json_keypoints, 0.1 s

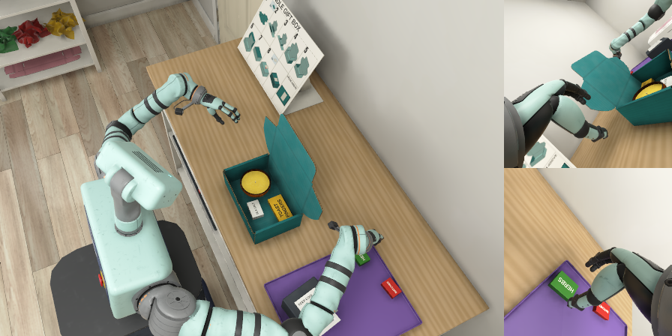R 675 -224 935, -2 0 -100, 100 8 -2, 63, tips 12 1 105, 18 77 106, 4 77 106. L 466 329 1013, 41 -49 -77, -49 59 -64, 60, tips 12 -3 104, 18 -76 105, 3 -76 105. Base. Camera 142 -561 2202, 23 49 -84, 91 -41 1
{"right": {"points": [677.8, -224.4, 1054.5, 633.9, -227.6, 935.3, 717.0, -221.1, 933.7], "thumb": [12.4, 1.3, 104.6], "index": [18.2, 77.3, 105.6], "middle": [3.6, 77.4, 105.5]}, "left": {"points": [416.5, 388.1, 1104.7, 446.4, 352.3, 987.2, 485.2, 305.2, 1038.4], "thumb": [12.4, -3.3, 104.4], "index": [18.0, -75.6, 105.3], "middle": [3.0, -75.6, 105.3]}, "base": [0.0, 0.0, 0.000]}

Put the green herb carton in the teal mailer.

{"right": {"points": [682.8, -223.7, 1038.5, 641.3, -227.3, 918.5, 724.7, -220.7, 918.6], "thumb": [12.5, 1.0, 104.6], "index": [18.2, 77.4, 105.6], "middle": [3.7, 76.8, 105.5]}, "left": {"points": [416.1, 387.9, 1104.8, 446.0, 352.2, 987.2, 484.9, 304.8, 1038.7], "thumb": [12.5, -3.0, 104.4], "index": [18.0, -75.8, 105.3], "middle": [3.1, -75.8, 105.4]}, "base": [0.1, -0.1, 0.000]}
